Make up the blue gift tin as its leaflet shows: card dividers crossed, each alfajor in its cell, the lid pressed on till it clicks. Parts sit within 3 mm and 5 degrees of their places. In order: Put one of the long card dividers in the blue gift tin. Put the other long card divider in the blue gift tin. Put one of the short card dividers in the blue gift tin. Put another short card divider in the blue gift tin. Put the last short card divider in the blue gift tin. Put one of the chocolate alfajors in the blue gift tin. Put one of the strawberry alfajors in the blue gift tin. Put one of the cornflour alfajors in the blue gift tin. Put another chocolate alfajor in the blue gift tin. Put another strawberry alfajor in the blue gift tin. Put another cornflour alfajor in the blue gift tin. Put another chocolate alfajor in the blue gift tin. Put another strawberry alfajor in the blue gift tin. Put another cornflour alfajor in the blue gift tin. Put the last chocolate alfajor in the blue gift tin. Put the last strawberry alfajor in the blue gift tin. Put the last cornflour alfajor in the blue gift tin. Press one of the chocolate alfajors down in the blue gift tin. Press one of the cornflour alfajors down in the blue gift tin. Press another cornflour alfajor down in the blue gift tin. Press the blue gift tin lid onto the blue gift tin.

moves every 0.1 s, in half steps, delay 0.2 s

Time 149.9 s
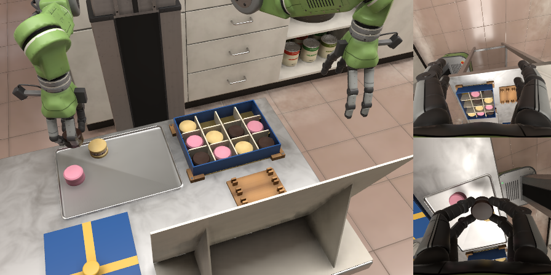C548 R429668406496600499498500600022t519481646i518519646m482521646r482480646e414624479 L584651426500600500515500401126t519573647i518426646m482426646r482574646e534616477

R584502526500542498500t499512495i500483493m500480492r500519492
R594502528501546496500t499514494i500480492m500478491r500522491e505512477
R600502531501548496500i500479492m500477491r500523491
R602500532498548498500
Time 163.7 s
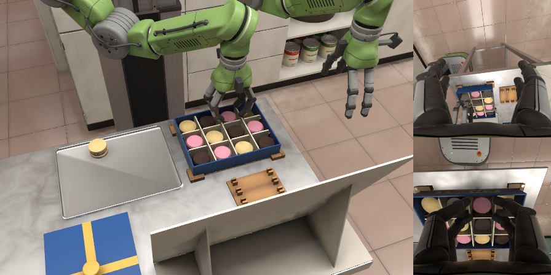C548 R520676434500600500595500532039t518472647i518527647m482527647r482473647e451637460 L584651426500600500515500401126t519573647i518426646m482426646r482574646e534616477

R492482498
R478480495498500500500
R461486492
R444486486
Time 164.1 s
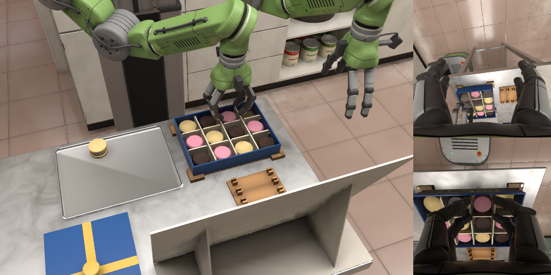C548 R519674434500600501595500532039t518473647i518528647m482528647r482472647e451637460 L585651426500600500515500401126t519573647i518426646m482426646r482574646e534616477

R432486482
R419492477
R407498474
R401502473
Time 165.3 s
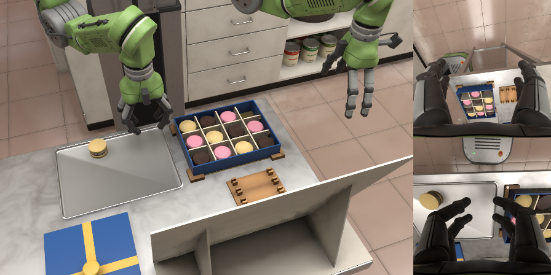C548 R470671419501600500595499532039t518473647i518528647m482528647r482472647e418637471 L584651426500600500515500401126t519573647i518426646m482426646r482574646e534616477

R413502475
R430502481
R450502485
R465500491
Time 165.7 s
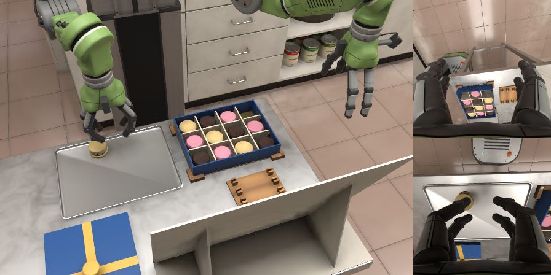C548 R448672413501600500595499532039t518473647i518528647m482528647r482472647e414635477 L584651426500600500515500401126t519573647i518426646m482426646r482574646e534616477

R478500495
R488500499
Re498450512
hold
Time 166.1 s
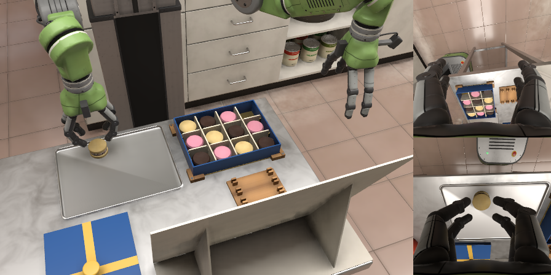C548 R440672410500600500595500532039t518473647i518528647m482528647r482472647e414635478 L584651426500600500515500401126t519573647i518426646m482426646r482574646e534616477

hold
hold
R500508500
R500518500
R500532502e499510504
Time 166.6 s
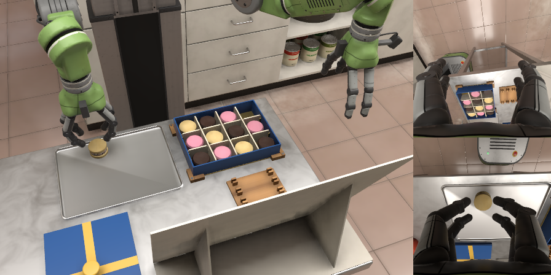C548 R439672410500600500595500532039t518473647i518528647m482528647r482472647e414635478 L584651426500600500515500401126t519573647i518426646m482426646r482574646e534616477

R500540502
R500534502
R498522502
R498512502
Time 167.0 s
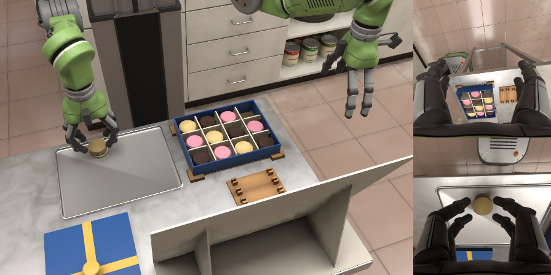C548 R439678410500600500595500532039t518473647i518528647m482528647r482472647e413638479 L584651426500600500515500401126t519573647i518426646m482426646r482574646e534616477

hold
hold
Rt500503500i500497500m500497500r500503500
Rt500508500i500491500m500492500r500508500
Rt500506500i500494500m500494500r500506500
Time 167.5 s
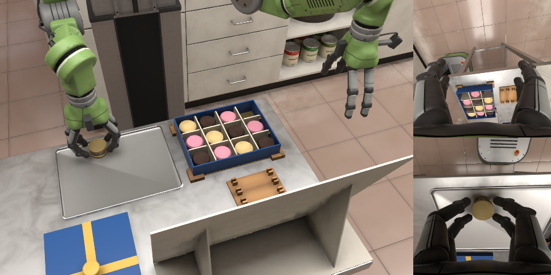C548 R439682410500600500595500532039t518473647i518528647m482528647r482472647e413639480 L584651426500600500515500401126t519573647i518426646m482426646r482574646e534616477

Rt500505499i500492498m500493498r500508498
Rt500510497i500485495m500485495r500515495
Rt500516494i500477491m500477491r500523491
R498496502
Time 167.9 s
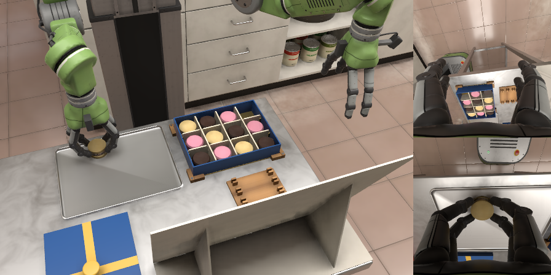C548 R439682410500600500595500532027t518478646i518521647m482522646r482478646e413639480 L584651426500600500515500401126t519573647i518426646m482426646r482574646e534616477

R498486502
R500474502
R500456502
R500442502
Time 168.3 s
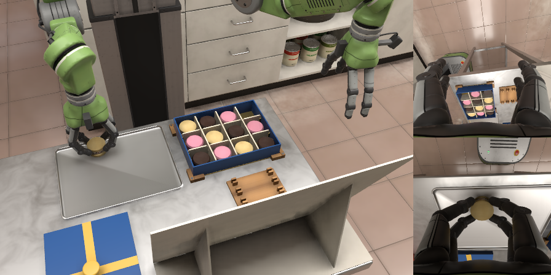C548 R439680410500600500595500532023t519481646i518519646m482520646r482480646e413639480 L584651426500600500515500401126t519573647i518426646m482426646r482574646e534616477

R500448502
R498464502
R498482502
hold
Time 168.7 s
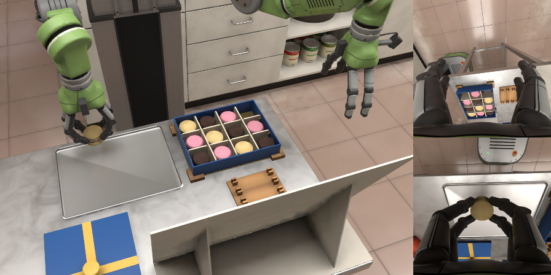C548 R439669410500600499595500532022t519481646i518519646m482520645r482480646e414633478 L584651426500600500515500401126t519573647i518426646m482426646r482574646e534616477

Re500478502
Re500478502
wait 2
R511500504
R525500509
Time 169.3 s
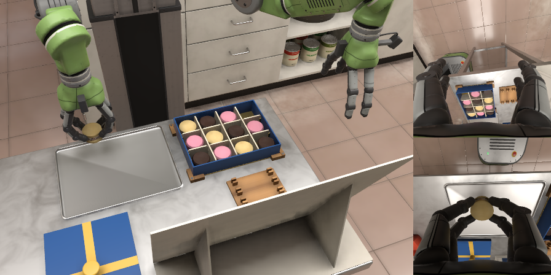C548 R439668410500600500595500532022t519481646i518519646m482520645r482480646e414632478 L584651426500600500515500401126t519573647i518426646m482426646r482574646e534616477

R544500515
R559500521
R575500524
R588500527
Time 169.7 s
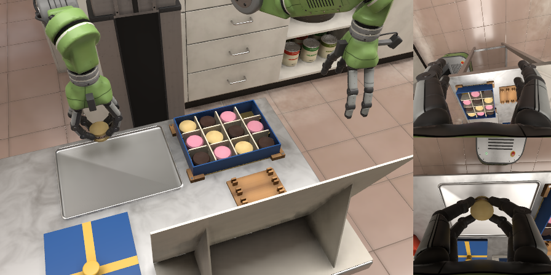C548 R445668411500600500595501532022t519481646i518519646m482520645r482480646e414632477 L584651426500600500515500401126t519573647i518426646m482426646r482574646e534616477

R596500531
R599500533
R601500534
R602500532
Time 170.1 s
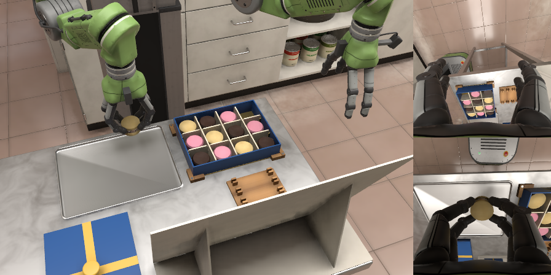C548 R463668417499600499595501532022t519481646i518519646m482520645r482480646e417633472 L584651426500600500515500401126t519573647i518426646m482426646r482574646e534616477

R602500532501500496500
R601500534
R602500532
R602498532
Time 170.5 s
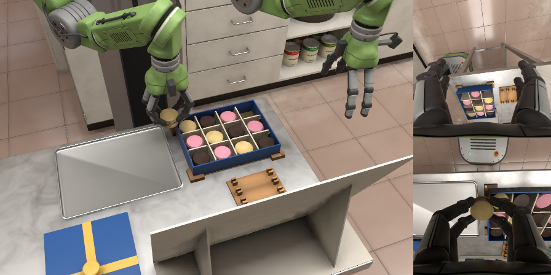C548 R486669424499600499595501532022t519481646i518519646m482520645r482480646e427634465 L584651426500600500515500401126t519573647i518426646m482426646r482574646e534616477

R602498532
R600498531
R596498531
R588498529
